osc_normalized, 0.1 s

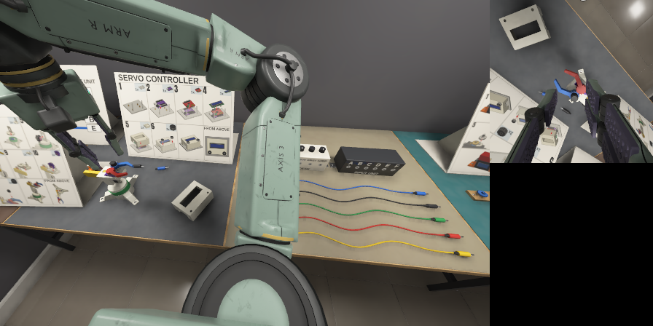R 450 329 237, 5 7 -100, -71 70 1, 36. Base. Camera 234 8 478, 66 7 -75, 10 -99 0

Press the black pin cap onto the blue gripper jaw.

[-0.075, -0.105, 0.035, -0.025, 0.008, 0.001, 0.16, 0.000, 0.000, 0.000]
